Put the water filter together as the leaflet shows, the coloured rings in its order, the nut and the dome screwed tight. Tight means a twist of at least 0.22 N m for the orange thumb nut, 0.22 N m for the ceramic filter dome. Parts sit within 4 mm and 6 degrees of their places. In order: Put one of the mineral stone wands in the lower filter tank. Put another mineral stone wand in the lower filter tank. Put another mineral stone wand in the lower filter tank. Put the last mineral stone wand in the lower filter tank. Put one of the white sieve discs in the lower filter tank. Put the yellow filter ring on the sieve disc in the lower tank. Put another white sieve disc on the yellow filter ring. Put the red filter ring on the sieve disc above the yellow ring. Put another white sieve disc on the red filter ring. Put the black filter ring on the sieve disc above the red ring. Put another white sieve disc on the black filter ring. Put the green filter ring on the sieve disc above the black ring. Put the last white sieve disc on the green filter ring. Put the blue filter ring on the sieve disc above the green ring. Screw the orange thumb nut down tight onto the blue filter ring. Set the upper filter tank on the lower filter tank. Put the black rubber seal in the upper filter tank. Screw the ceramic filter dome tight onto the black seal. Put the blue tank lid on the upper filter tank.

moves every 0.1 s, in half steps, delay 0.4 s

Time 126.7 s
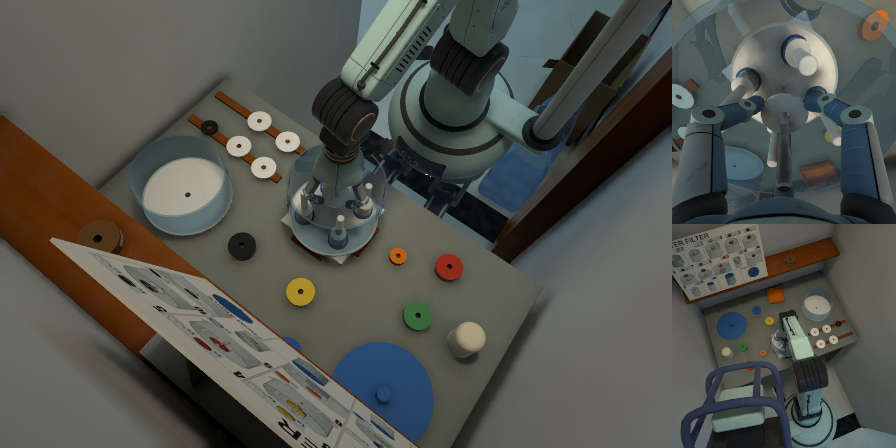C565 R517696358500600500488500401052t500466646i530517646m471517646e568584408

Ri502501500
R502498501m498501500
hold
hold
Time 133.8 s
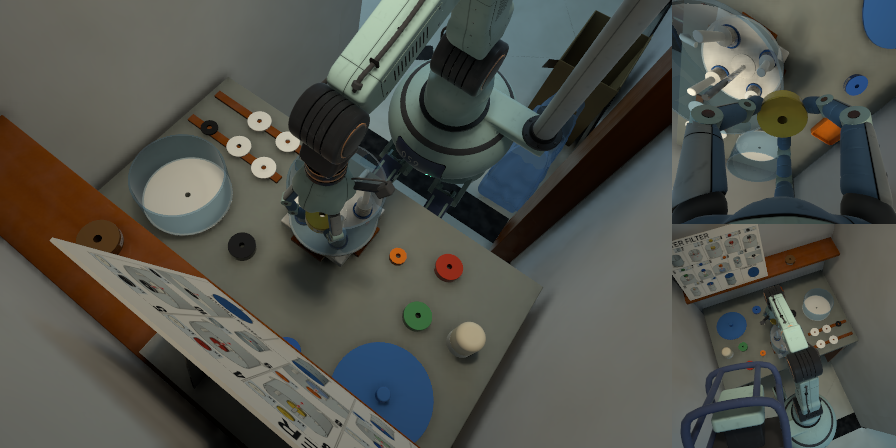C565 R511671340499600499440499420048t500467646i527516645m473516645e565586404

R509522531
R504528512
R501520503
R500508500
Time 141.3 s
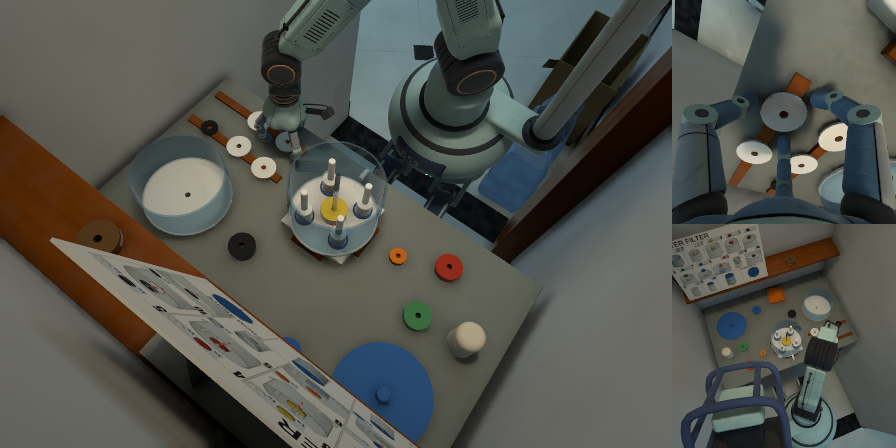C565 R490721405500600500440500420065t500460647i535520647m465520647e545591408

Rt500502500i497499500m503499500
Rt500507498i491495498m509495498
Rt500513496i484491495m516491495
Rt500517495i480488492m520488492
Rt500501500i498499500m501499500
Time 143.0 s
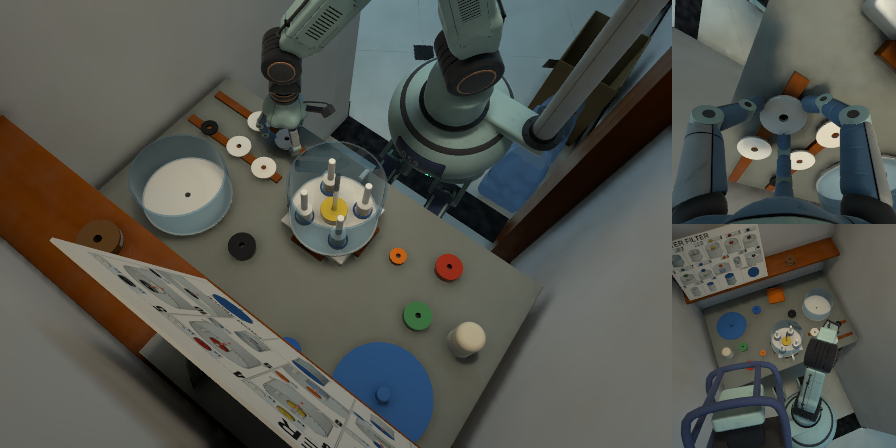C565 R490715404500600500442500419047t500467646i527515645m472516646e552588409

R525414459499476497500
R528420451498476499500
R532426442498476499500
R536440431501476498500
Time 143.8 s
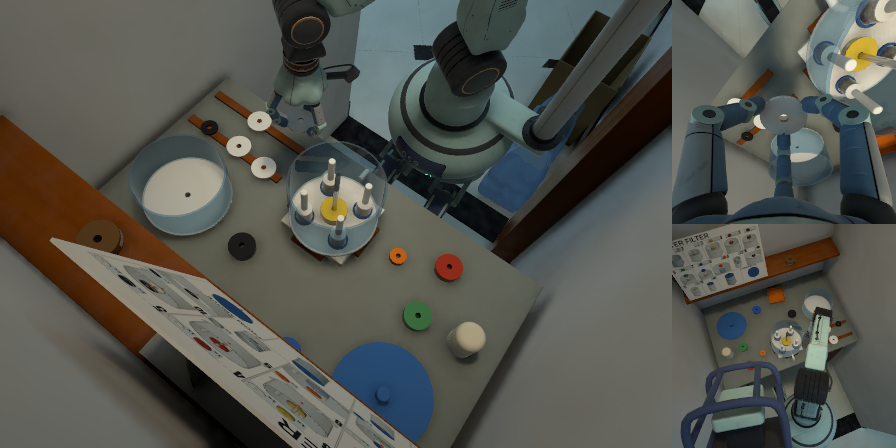C565 R501679387499600500469500405047t500468646i526515646m472516646e577582415

R540486426498486499500
R531502439i482494493m519489492
R522516457
R510526476
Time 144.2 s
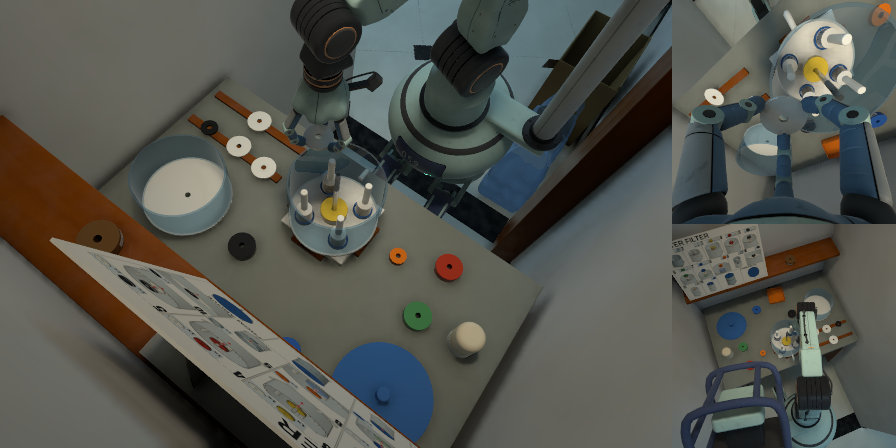C565 R510670369499600501483500401047t500468646i526515646m472516646e578582417

R504528493
R500520500
R500508500
R501502498
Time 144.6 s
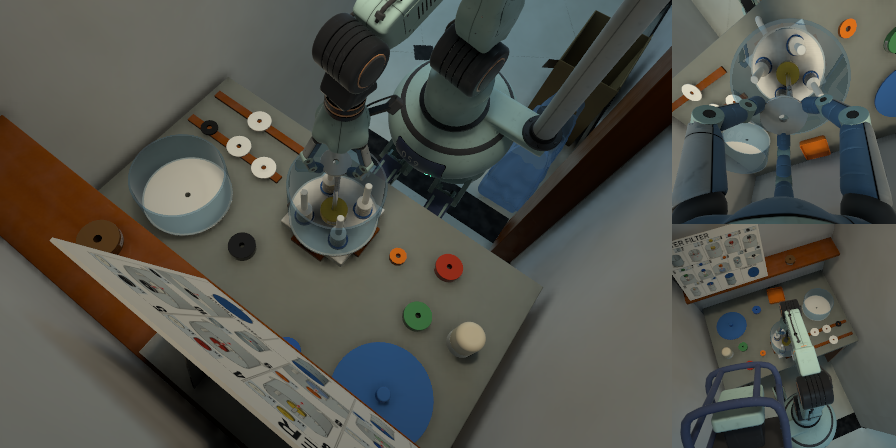C565 R516671358499600500488500401047t500468646i526515646m472516646e575582416

hold
hold
hold
R500502500
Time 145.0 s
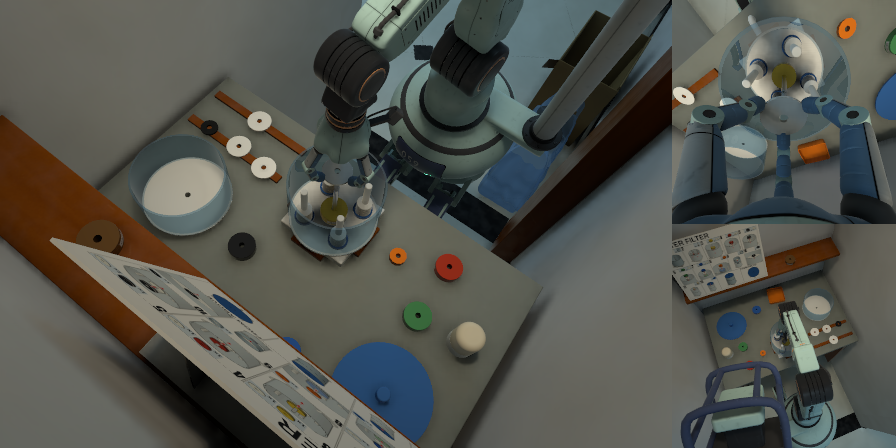C565 R517674357499600500488500401047t500468646i526515646m472516646e575582415

R502506501m520490492
R503508502
R502508501
R502506501
R500504500
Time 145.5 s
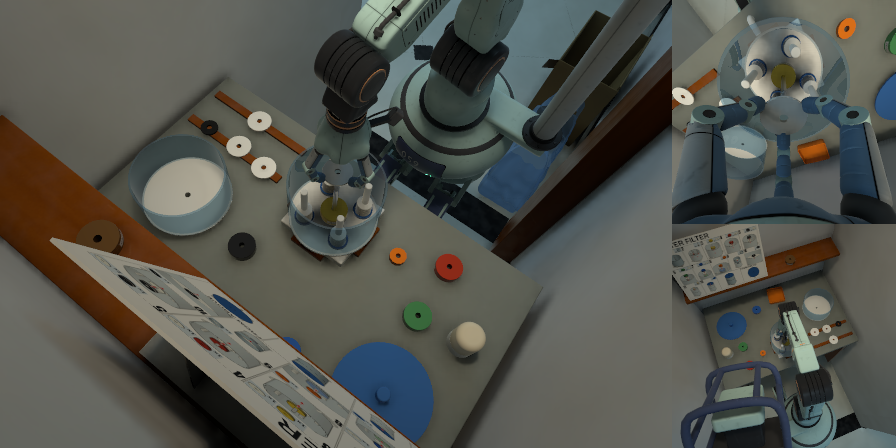C565 R517675357499600500488500401047t500468646i526515646m472516646e575582415

R500504500
hold
R500502500
R500502500
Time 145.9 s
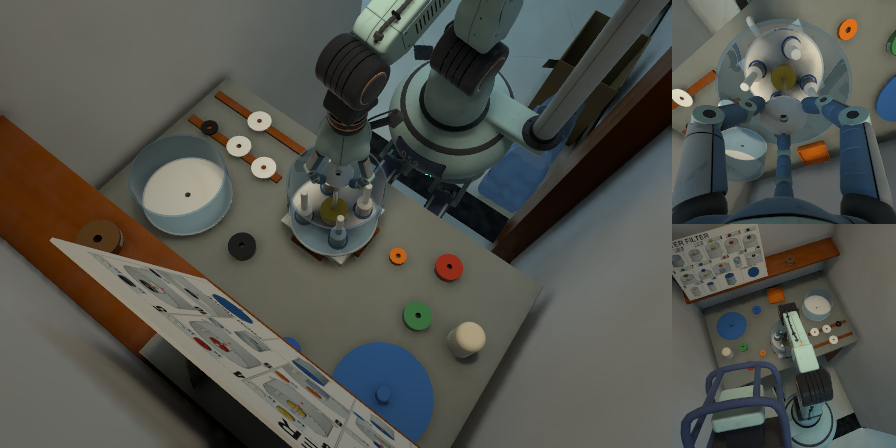C565 R517676358499600500488500401047t500468646i526515646m472516646e575582415

R500504500
hold
R500502500
R500504500
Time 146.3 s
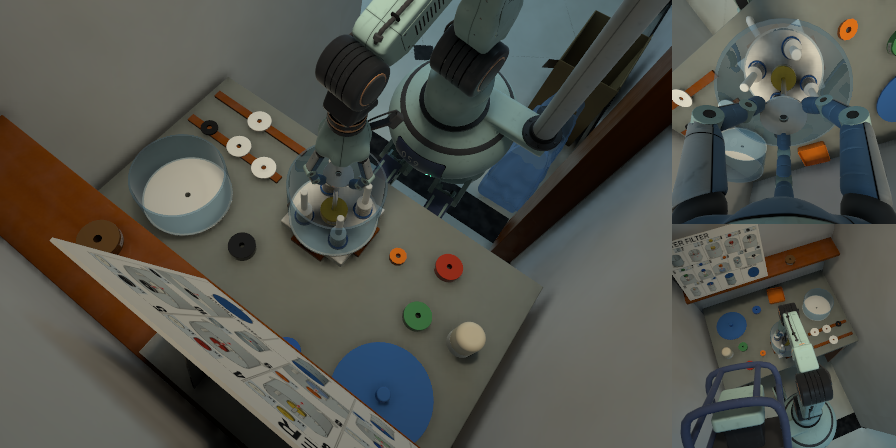C565 R517677358499600500488500401047t500468646i526515646m472516646e574582415

hold
hold
R500500500i482495494m520491492
hold
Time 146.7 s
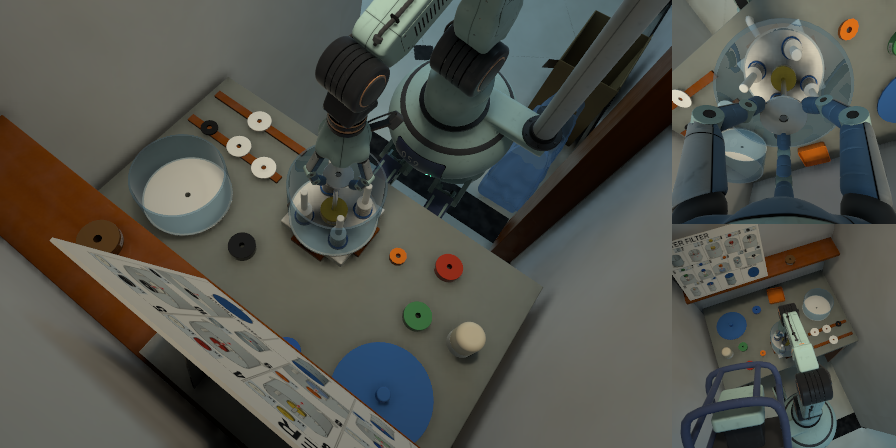C565 R517678358499600500488500401047t500468646i526515646m472516646e574582415

hold
R500514500
R500528500
R500536500
R500536500t499510497i482494493
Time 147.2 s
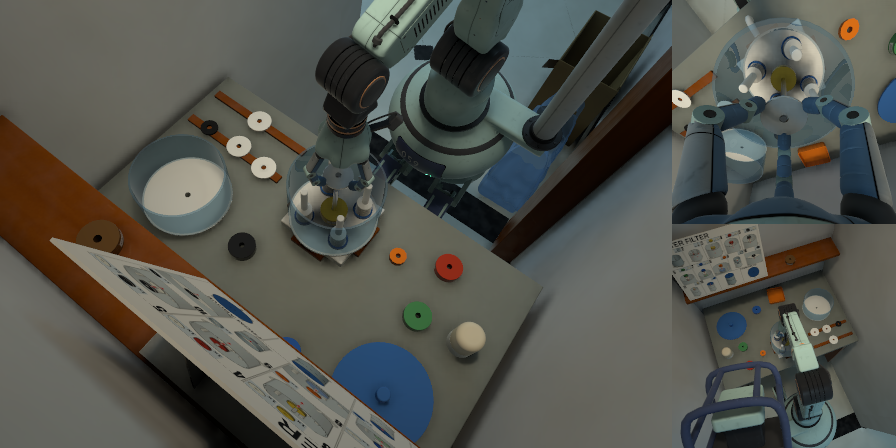C565 R517678358499600500488500401047t500468646i526516646m472517646e574582415

R500536500
R500536500
R498534499
R500534500
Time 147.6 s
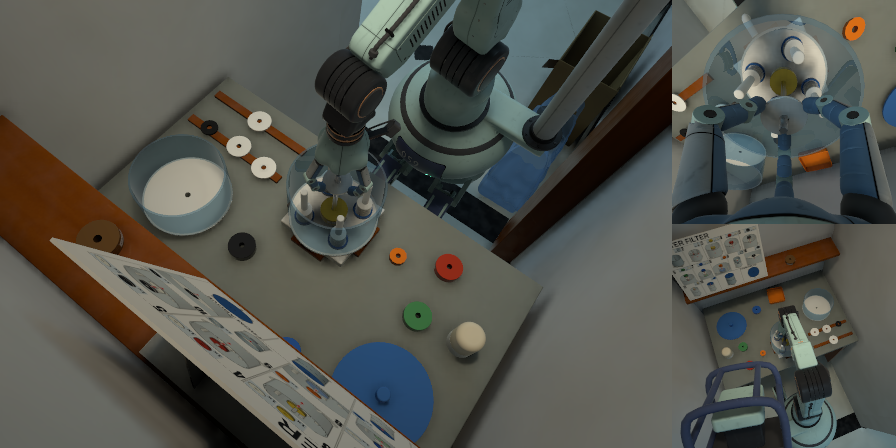C565 R517685358500600500488500401047t500468646i526516646m472517646e572583413

R500532500
R500530500t500508498i487496496m515492495
R498518499t500503500i495499499m505497499
Rt500499500i501501500m499500500
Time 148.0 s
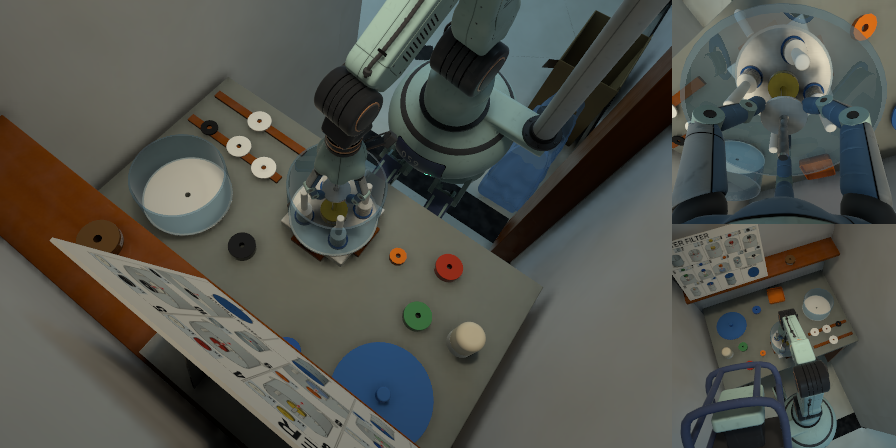C565 R517692358500600500488500401047t500468646i526516646m472517646e569584410

Rt500497500i503502500m498502500
Rt500495500i504503500m496503500
Rt500494500i506504500m495503500
Rt500496500m497502500
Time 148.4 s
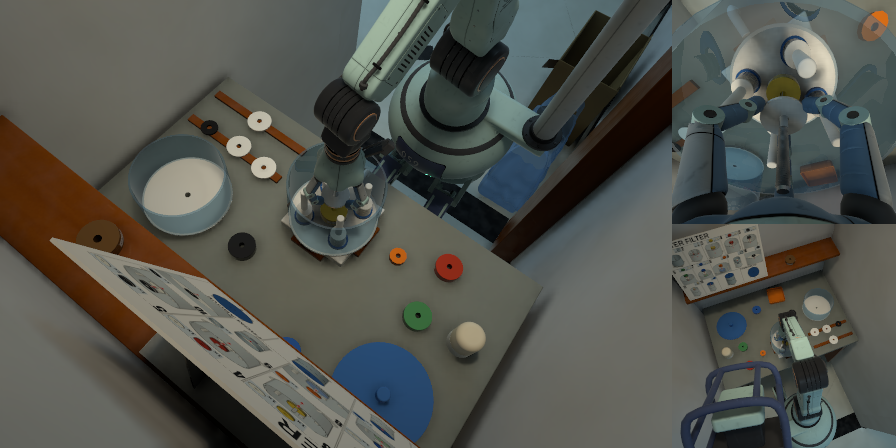C565 R517696358500600500488500401049t500467646i527516646m471517646e568584408

Ri503501500
Rm499500500
R500498500
hold
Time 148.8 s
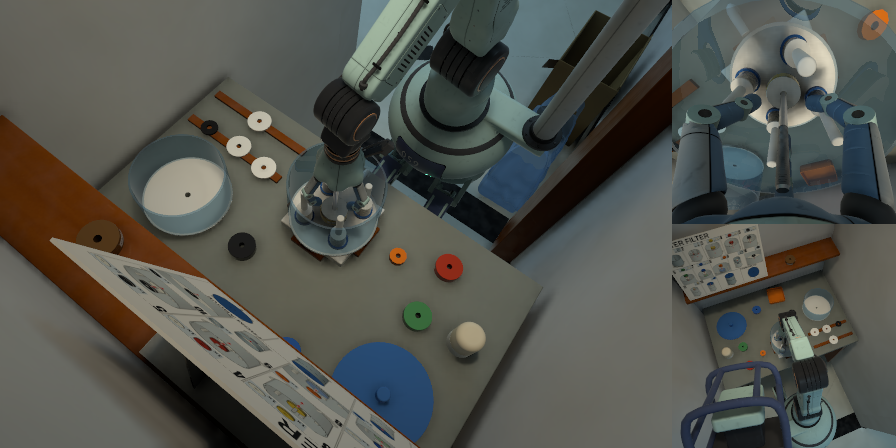C565 R517696357499600500488500401061t500461646i533520646m466520646e568584408

hold
hold
R499476502
R499450502
R500428500
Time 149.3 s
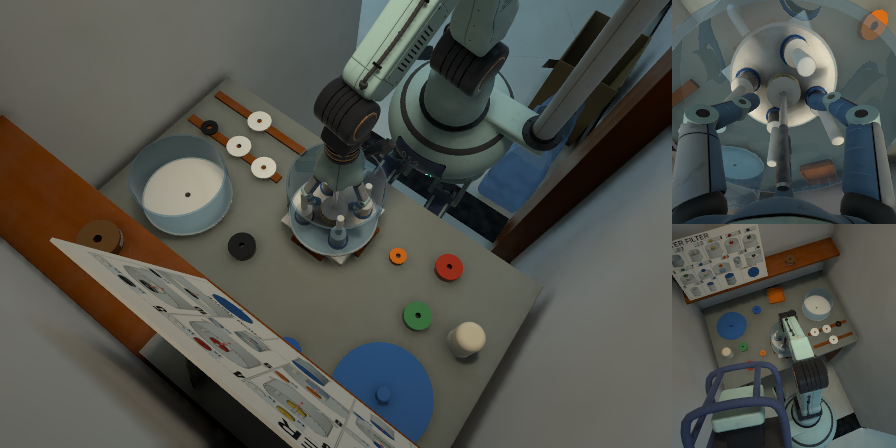C565 R517696357499600500488500401063t500461646i534520646m466520646e568584408

R501416498
R504422498501498498500
R512440496t500499500i501500500
R531464484501498498500
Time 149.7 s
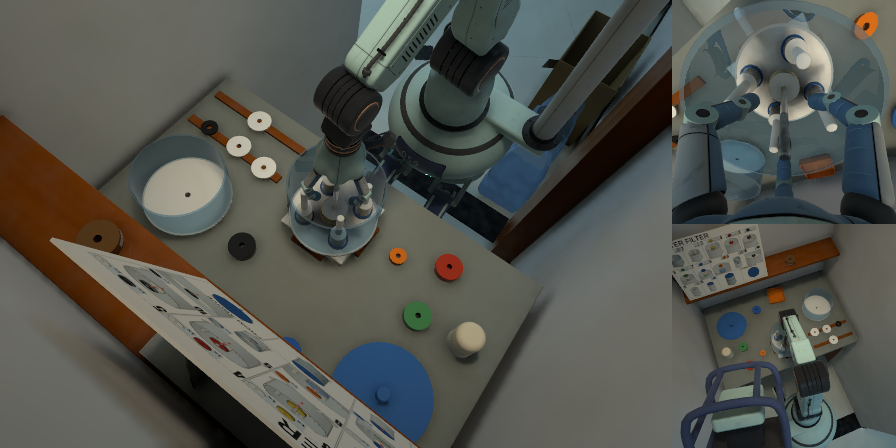C565 R517687358499600500488499401063t500461646i534520646m466520646e571583412

R553486472500496500500t500498500i502501500m498501500
R574506461500494500500
R588520454501492498500t500497500i503502500m497501500
R592532451499492497500m498501500
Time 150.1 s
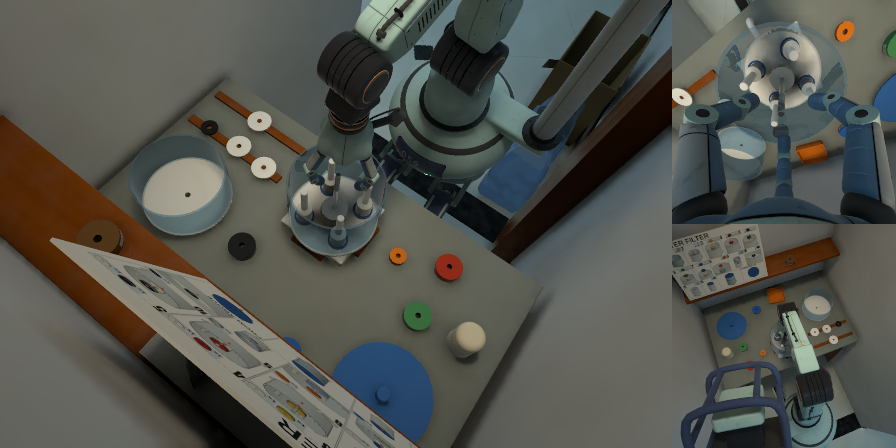C565 R520673356500600500489500401063t500460646i534520646m466520646e576582417

R591540453498492499500m498501500
R588546458498492499500
R588554461499492497500
R583562465499492497500
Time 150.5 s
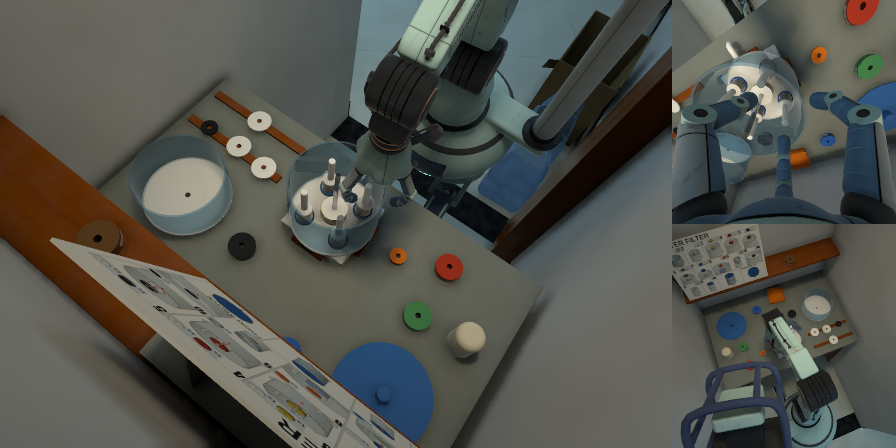C565 R538677347500600500494500400069t500457646i536521646m463521646e575582418

R581568468499492497500
R577572471499492497500
R574574473498492499500
R567574476
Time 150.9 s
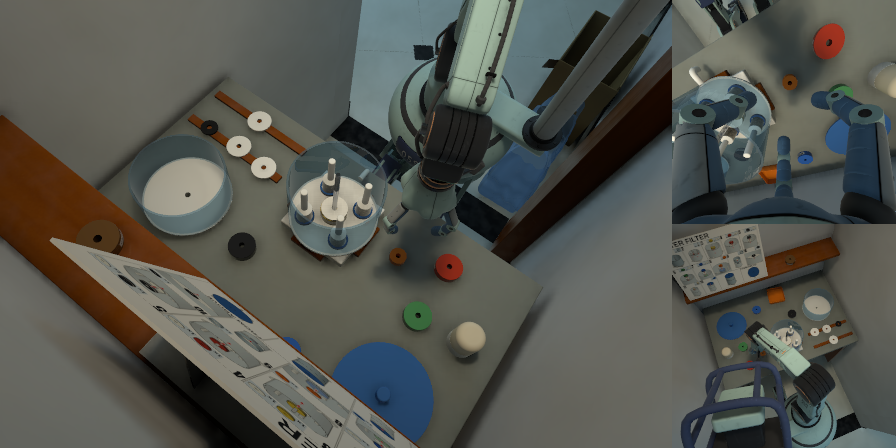C565 R556688338499600501500501400070t500457646i537521646m462522646e572583412

R555570480
R536556485498498496500
R520542491
R507522497
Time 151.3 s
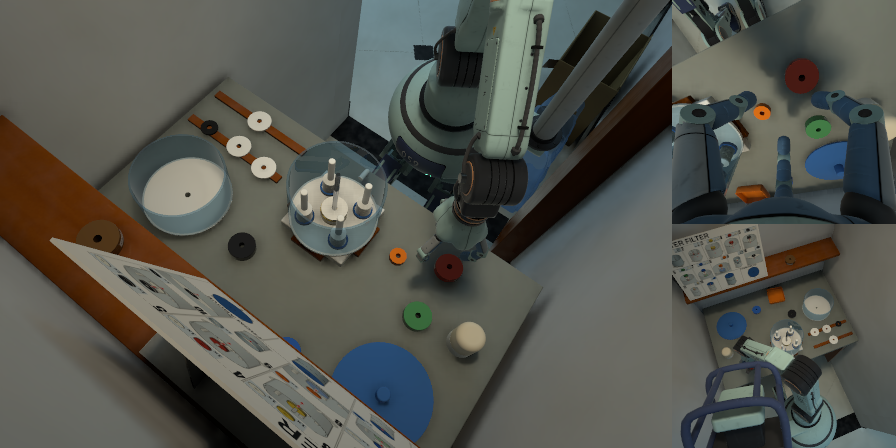C565 R572703332499600501505501400070t500457646i537521646m462522646e571586400

R502508501
R500502500500500500500
hold
hold
